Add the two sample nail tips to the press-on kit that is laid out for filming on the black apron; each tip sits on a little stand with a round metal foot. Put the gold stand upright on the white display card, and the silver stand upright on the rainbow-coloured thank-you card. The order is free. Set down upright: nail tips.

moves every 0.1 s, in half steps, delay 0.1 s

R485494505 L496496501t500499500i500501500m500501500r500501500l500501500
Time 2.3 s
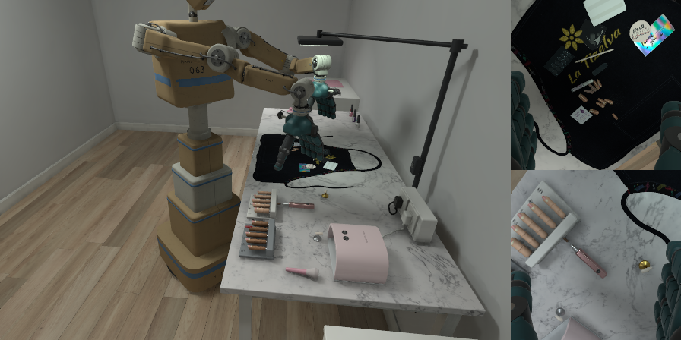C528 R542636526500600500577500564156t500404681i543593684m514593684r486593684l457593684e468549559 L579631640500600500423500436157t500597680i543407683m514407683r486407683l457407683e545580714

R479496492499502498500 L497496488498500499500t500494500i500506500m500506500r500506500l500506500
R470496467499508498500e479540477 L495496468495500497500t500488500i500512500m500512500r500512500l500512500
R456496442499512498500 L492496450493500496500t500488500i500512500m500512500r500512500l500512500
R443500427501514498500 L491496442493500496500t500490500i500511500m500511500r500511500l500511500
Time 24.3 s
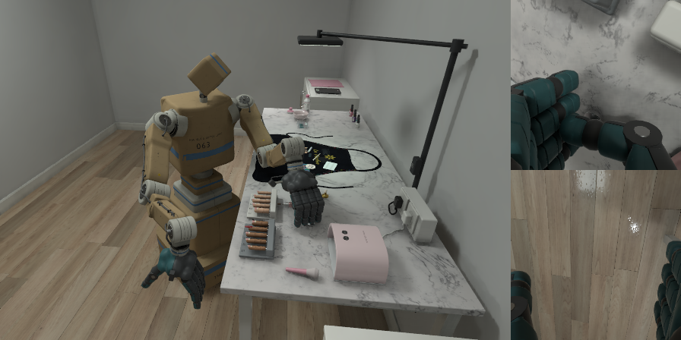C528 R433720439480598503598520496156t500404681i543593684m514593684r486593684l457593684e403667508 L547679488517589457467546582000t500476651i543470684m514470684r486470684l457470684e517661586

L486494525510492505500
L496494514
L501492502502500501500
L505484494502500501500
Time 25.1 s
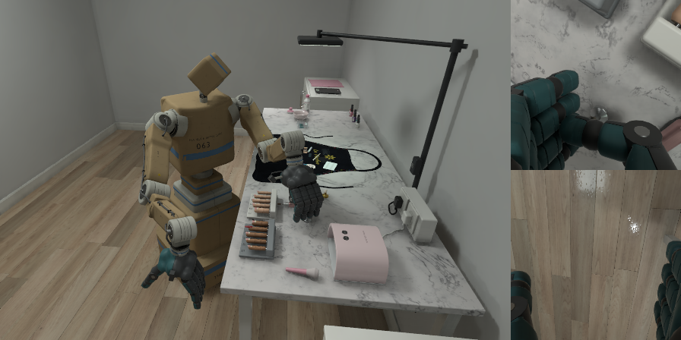C528 R433720439480598503598520496156t500404681i543593684m514593684r486593684l457593684e403667508 L546673490516593468459536583000t500476651i543470684m514470684r486470684l457470684e518652583

L528472525
L528472523
L517480516
L507490508
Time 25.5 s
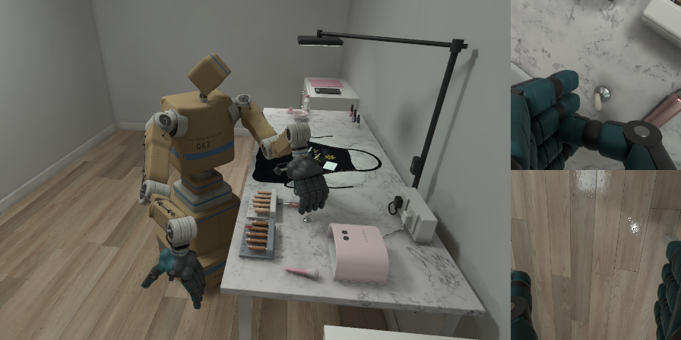C528 R433720439480598503598520496156t500404681i543593684m514593684r486593684l457593684e403667508 L551667494516594469458535584000t500476651i543470684m514470684r486470684l457470684e523649584

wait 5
L499498504
hold
hold
hold
L504502501506498515500t500527521i500506499m500506499r500506499l500506499
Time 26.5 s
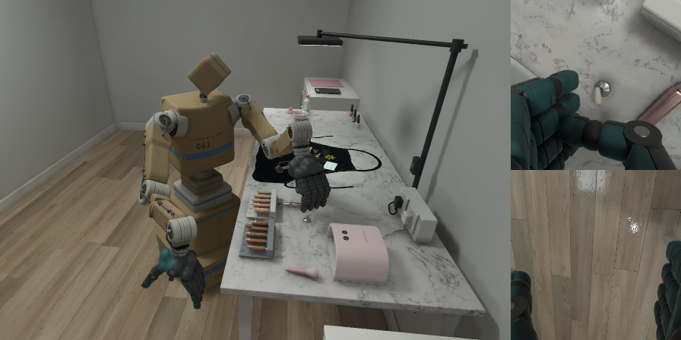C528 R433720439480598503598520496156t500404681i543593684m514593684r486593684l457593684e403667508 L552667495516594469458535584000t500476651i543470684m514470684r486470684l457470684e523648584

L508506500512494526500t500547527i500501499m500501499r500501499l500501499
L507502502508494521500t500549526i500499499m500499499r500499499l500499499
Lt500537517
Lt500529508
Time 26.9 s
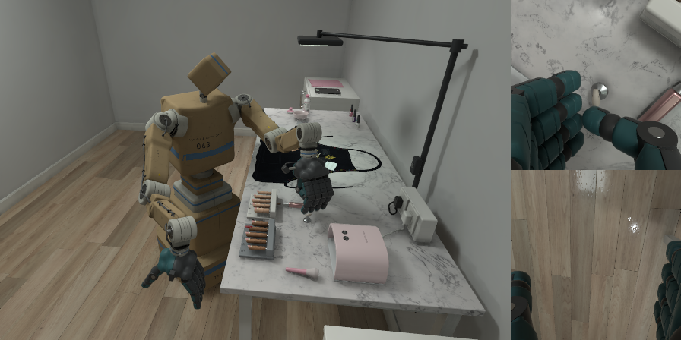C528 R433720439480598503598520496156t500404681i543593684m514593684r486593684l457593684e403667508 L553668494504597475452524584015t500511674i543471683m514471683r486471683l457471683e526639583

hold
Lt500512502
L501500504t500502501i500502500m500502500r500502500l500502500
L500516500t500498500i500501500m500501500r500501500l500501500
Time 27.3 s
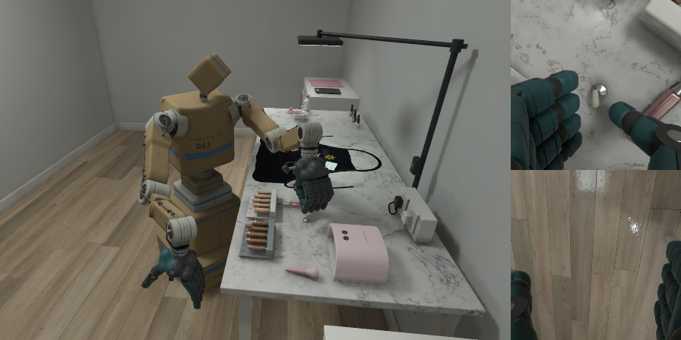C528 R433720439480598503598520496156t500404681i543593684m514593684r486593684l457593684e403667508 L553668494504597474452524584037t500532680i543469683m514469683r486469683l457469683e526639583

L499532496t500489497i500504499m500504499r500504499l500504499
L498540494t500500501i500499500m500499500r500499500l500499500
L496532495t500492498i500504499m500504499r500504499l500504499
L496518501t500503502i500501501m500501501r500501501l500501501
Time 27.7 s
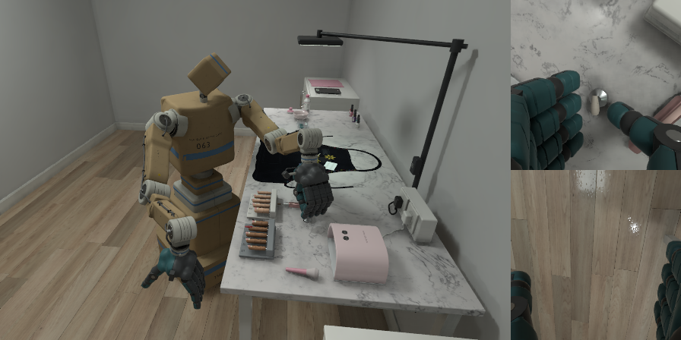C528 R433720439480598503598520496156t500404681i543593684m514593684r486593684l457593684e403667508 L553674493504597475452524584030t500527679i543472683m514472683r486472683l457472683e525641583

Lt500497499i500501500m500501500r500501500l500501500
Lt500504501i500500501m500500501r500500501l500500501
hold
L499498504t500499501i500502500m500502500r500502500l500502500
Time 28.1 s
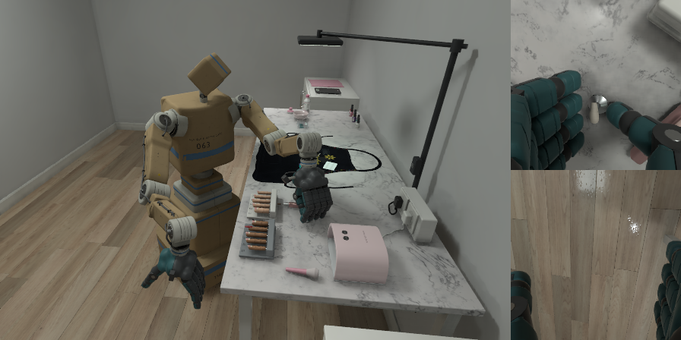C528 R433720439480598503598520496156t500404681i543593684m514593684r486593684l457593684e403667508 L553677492504597474452524584029t500527680i543473683m514473683r486473683l457473683e525642583

L499500504t500497501i500505500m500505500r500505500l500505500
L497502503i500505500m500505500r500505500l500505500
Lt500495500i500505500m500505500r500505500l500505500
Lt500495500i500505500m500505500r500505500l500505500
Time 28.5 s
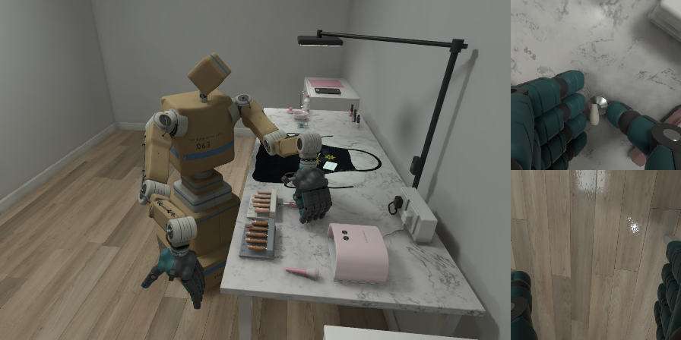C528 R433720439480598503598520496156t500404681i543593684m514593684r486593684l457593684e403667508 L552678492504597474452524584023t500526680i543477683m514477683r486477683l457477683e525643583

Lt500495500i500505500m500505500r500505500l500505500
Lt500495500i500505500m500505500r500505500l500505500
Lt500495500i500505500m500505500r500505500l500505500
Lt500495500i500505500m500505500r500505500l500505500
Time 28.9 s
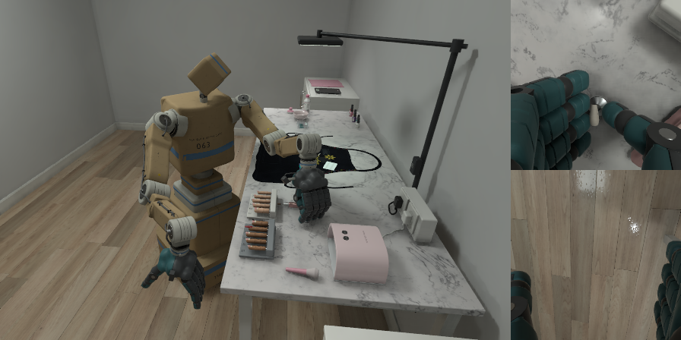C528 R433720439480598503598520496156t500404681i543593684m514593684r486593684l457593684e403667508 L552678492504597474452524584012t500521680i543483683m514483683r486483683l457483683e525643583

Lt500495500i500505500m500505500r500505500l500505500
Lt500495500i500505500m500505500r500505500l500505500
Lt500500499i500505500m500499500r500499500l500505500
Lt500501500i500506500m500499500r500499500l500506500
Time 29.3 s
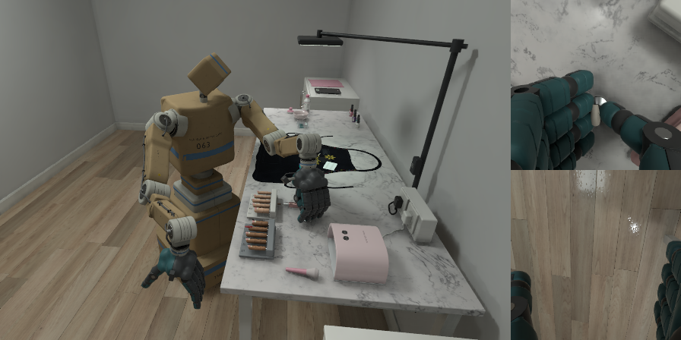C528 R433720439480598503598520496156t500404681i543593684m514593684r486593684l457593684e403667508 L552678492504597474452524584005t500518681i543487684m514487684r486487684l457487684e525643583

Lt500495498i500502499m500502499r500502499l500502499
L498492507t500489496i500504498m500504498r500504498l500504498
L498472513t500484494i500506498m500505498r500505498l500506498
L495450520t500488495i500505498l500505498
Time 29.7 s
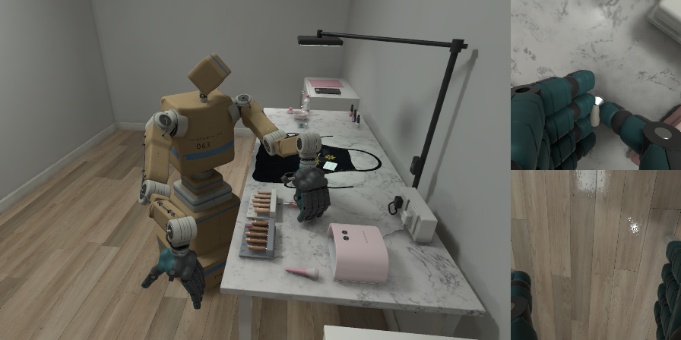C528 R433720439480598503598520496156t500404681i543593684m514593684r486593684l457593684e403667508 L552676493504597475452524584001t500515680i543489683m514489683r486489683l457489683e525643583

L489444533m500505498r500505498
L485452542t500489496
L489474533m500506498r500506498
hold
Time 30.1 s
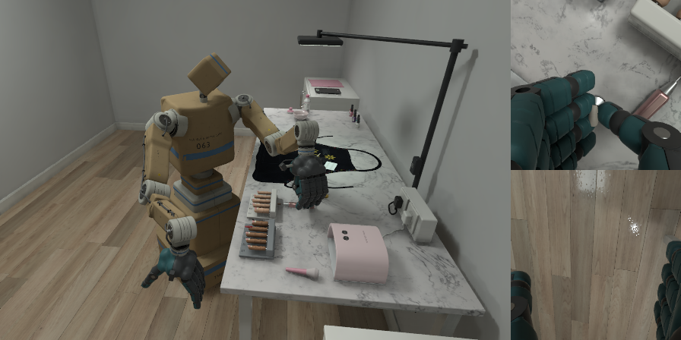C528 R433720439480598503598520495156t500404681i543593684m514593684r486593684l457593684e403667508 L550667499505596474452525584000t500514679i543489683m514489683r486489683l457489683e526645585

hold
L499496502
hold
hold
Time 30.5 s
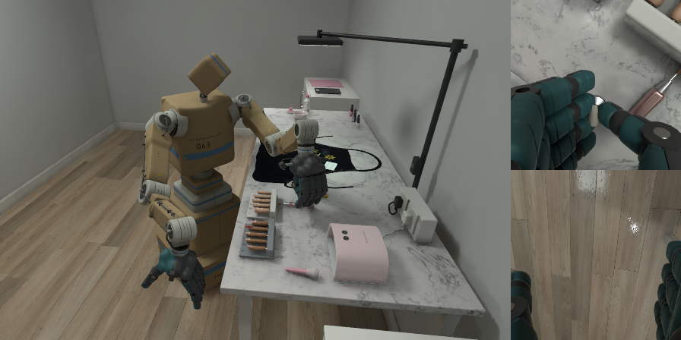C528 R433720439480598503598520496156t500404681i543593684m514593684r486593684l457593684e403667508 L550667499504597474452525584000t500514680i543489683m514489683r486489683l457489683e526645585

R499494504 L499496504
R499488504e516482499 L499488504e497478497
R499478502e516470499 L497478505e496468499
R499466502e519458501 L497468505e494456500
R499462504e520450503 L497464505e494448502
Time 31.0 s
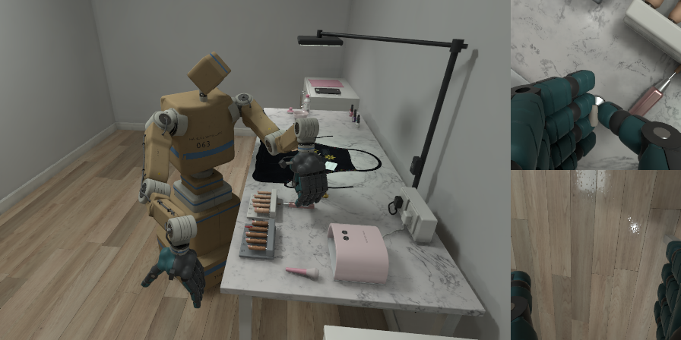C528 R433718438480598503598520496156t500404681i543593684m514593684r486593684l457593684e404665508 L550665499504597474452524584000t500514680i543489683m514489683r486489683l457489683e526642585

R499456504e520442503 L499456504e492440502
R499448504e520440503 L499450504t500494497i500503498m500504498r500504498l500503498e492434502
R499444504e519440501 L499448504e494432500
R499450504e519442501 L499452504e494436500
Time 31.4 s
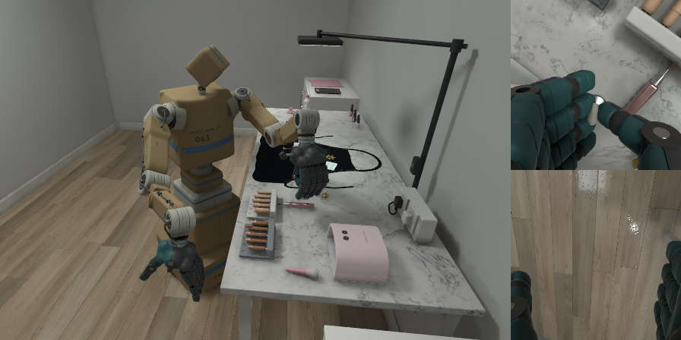C528 R433710438480598503598520496156t500404681i543593684m514593684r486593684l457593684e405656509 L550656499504597474452524584000t500514679i543489683m514489683r486489683l457489683e525632586

R499458504e518444503 L500460506e492442502
R499460504e518444503 L499460504e492442502
R500460506e518444503 L499462504e492444500
R500460506e518442503 L499460504e492442500
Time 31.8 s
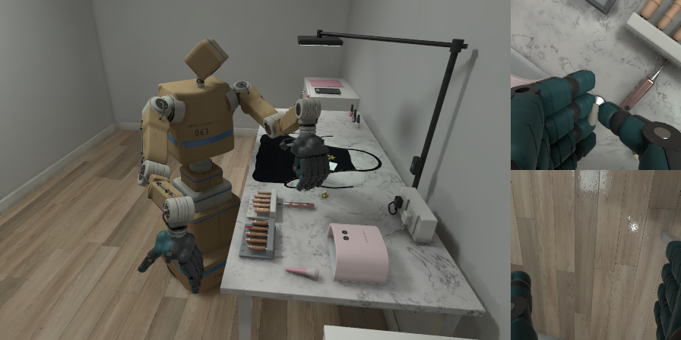C528 R433701438480598503598520495156t500404681i543593684m514593684r486593684l457593684e405646509 L550647499504597474452524584000t500514679i543489683m514489683r486489683l457489683e524621587

R500458506e520440503 L498460507e492440500
R499456504e520438503 L498458507e492438500
R497456505e519438501 L499458504e492438500
R498458507e517442501 L499460504e492438500
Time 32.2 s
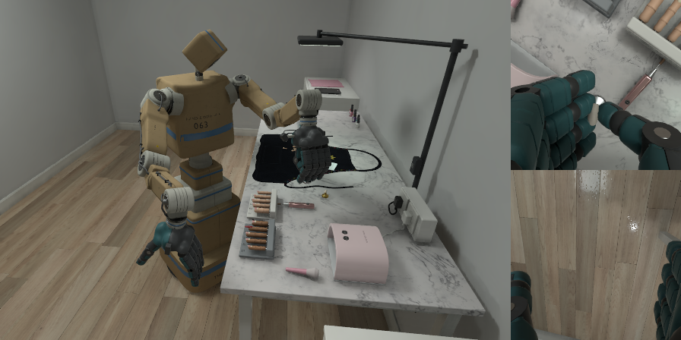C528 R433692439480598503598520496156t500404681i543593684m514593684r486593684l457593684e407633510 L550638499504597474452524584000t500514679i543489683m514489683r486489683l457489683e523609588

R498462507e517442501 L498462507e492442500
R498456507e519438501 L498458507e492438500
R498454507e519436501 L500458506e492436500
R500454506e521434500 L498456507e492434500
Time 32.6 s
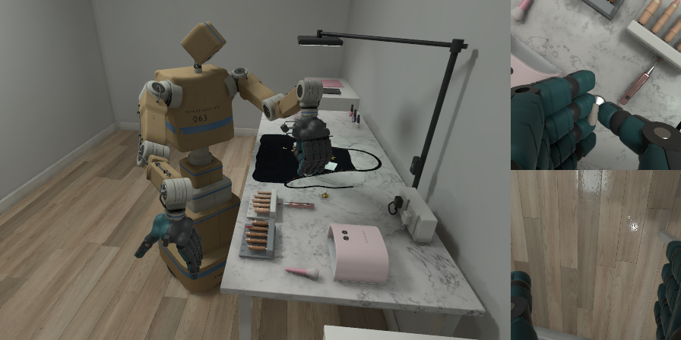C528 R433685439480598503598520495156t500404681i543593684m514593684r486593684l457593684e407626511 L550631499504597475452524584000t500514679i543489683m514489683r486489683l457489683e522601588

R498458507e521434500 L498458507e492436500
R500456506e521434500 L498458507e491434498
R498456507e521434500 L498460507e491434498
R498452509e521432500 L498456507e491432498
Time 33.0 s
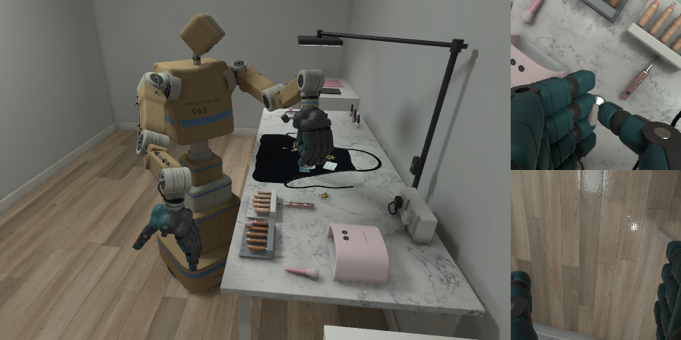C528 R433676439480598503598520496156t500404681i543593684m514593684r486593684l457593684e408616512 L550622499504597475452524584000t500514679i543489683m514489683r486489683l457489683e521591589

R498450509e521430500 L498454507e491428498
R498454509e521428500 L498454507e491430498
R498452509e523426500 L498454509e491428498
R498448509e520426498 L498452509e491424498
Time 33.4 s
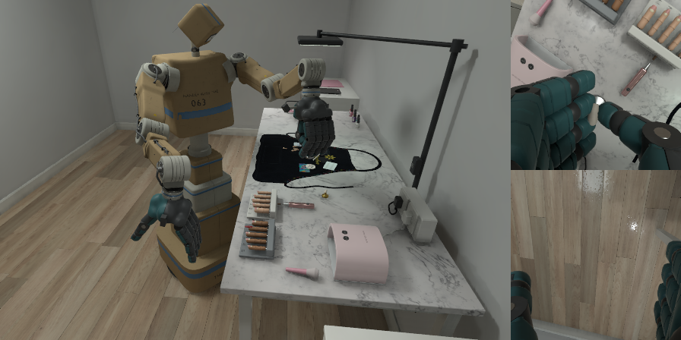C528 R433666439480598503598520496156t500404681i543593684m514593684r486593684l457593684e409602512 L550612499504597475452524584000t500514679i543489683m514489683r486489683l457489683e520578590

R498446509e520424498 L498450509e491422498
R495450510e522424498 L498452509e491424497
R495450510500500500500e522424498 L498452507e491424497
R497450509e522424498 L496452507e491426497
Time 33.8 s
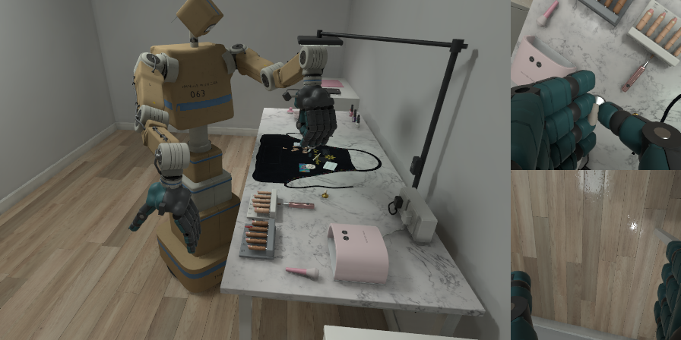C528 R433656439480598503598520496156t500404681i543593684m514593684r486593684l457593684e410590513 L550603499504597475452524584000t500514679i543489683m514489683r486489683l457489683e520566590

R497452511e523426500 L497454509e491426497
R497452511500500500500e523426500 L497456509e493428496
R498456513e523428500 L497460509e493432496
R498462513e525426499 L497466509e493438498
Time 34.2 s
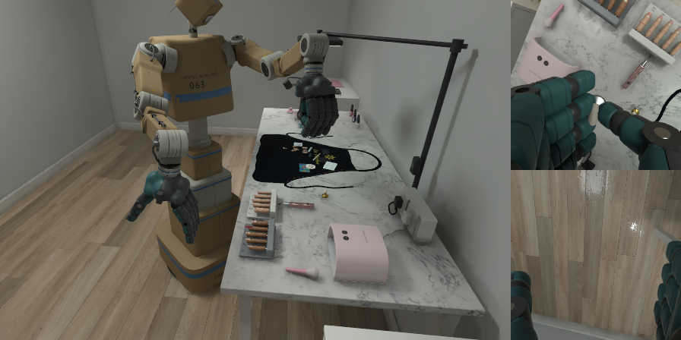C528 R433647439479598504598521496156t500404681i543593684m514593684r486593684l457593684e411579513 L550593499504597475452524584000t500514679i543489683m514489683r486489683l457489683e519556591

R497470511e523438500 L497474511500500500500e493446498
R498478513e520456498 L497482511
R496488514
hold
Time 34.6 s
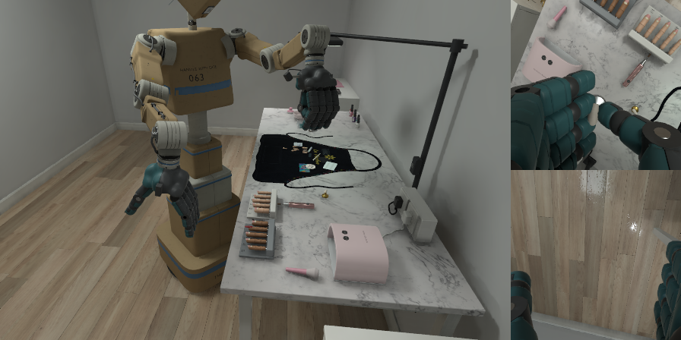C528 R433643439479598504598521496156t500404681i543593684m514593684r486593684l457593684e412573513 L550589499504597475452524584000t500514679i543489683m514489683r486489683l457489683e519551591

hold
hold
hold
L500528523500498500500
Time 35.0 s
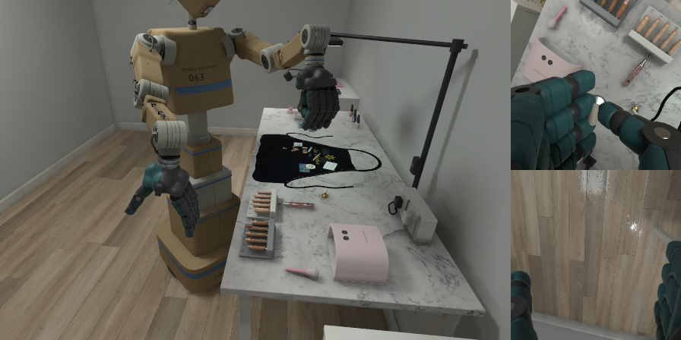C528 R433643438480598504598521496156t500404681i543593684m514593684r486593684l457593684e412573513 L550589499504597475452524584000t500514679i543489683m514489683r486489683l457489683e519552591

L503562537502496501500t500494498i500503499m500505498r500505498l500503499
L503586545503496503500t500493498
L503588547503496503500t500494498
L505594551505494503500t500493498
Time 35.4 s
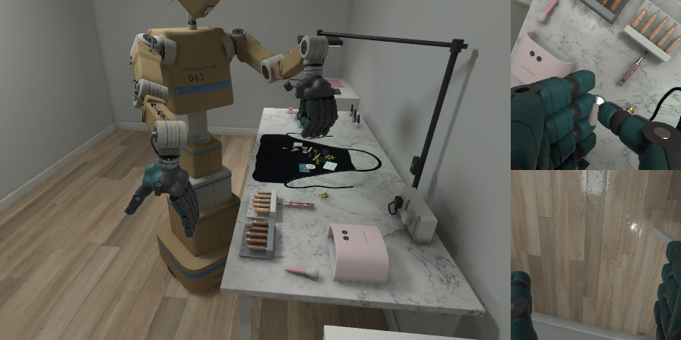C528 R433643438480598504598521496156t500404681i543593684m514593684r486593684l457593684e412573513 L551600504504597476450523584000t500515679i543489683m514489683r486489683l457489683e520565594

L506594550507494502500t500494498
L506596548507494502500
L505596546505494503500
L506596548505494503500
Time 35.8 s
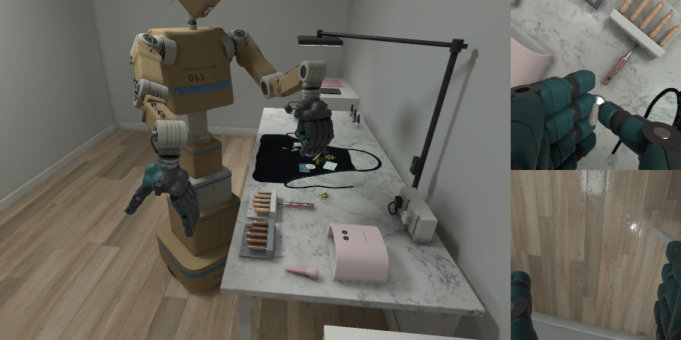C528 R433643438480598504598521496156t500404681i543593684m514593684r486593684l457593684e412573513 L552621514503598480446519582000t500515679i543489683m514489683r486489683l457489683e519584601

L506594550505496503500
L505592553505496503500
L506588557505494503500
L509580566505494503500
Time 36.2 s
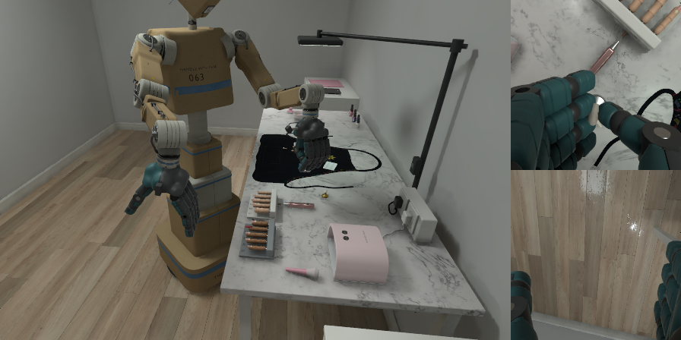C528 R433643438480598504598521496156t500404681i543593684m514593684r486593684l457593684e412573513 L553643524502599484442514581000t500515679i543489683m514489683r486489683l457489683e517597609

L515572579504494501500
L516560591504494501500
L514544598505494503500
L515526600505494503500t500493498
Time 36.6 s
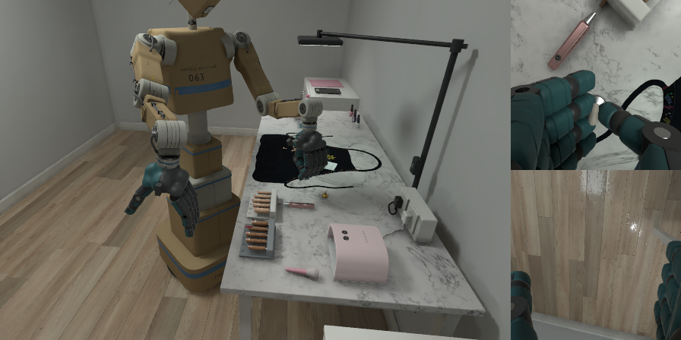C528 R433643439480598504598521496156t500404681i543593684m514593684r486593684l457593684e412573513 L556660542501599487438511578000t500515679i543489683m514489683r486489683l457489683e516613625

L514514604507494502500t500492498i500504499m500506498r500506498l500504499
L515506608507494502500t500491496i500505498l500505498
L516504612507496502500t500490496m500507497r500507497
L516504612507496502500
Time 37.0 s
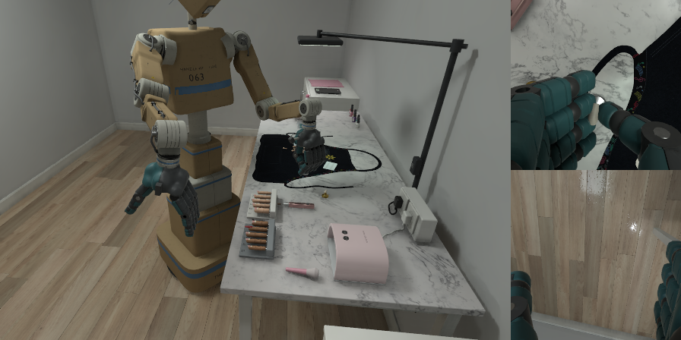C528 R433643439480598504598521496156t500404681i543593684m514593684r486593684l457593684e412572513 L559664562501600490435508576000t500515680i543489683m514489683r486489683l457489683e516620637

L517506606507494504500
L518514603507494504500
L518524597505494503500
L513536580505496503500
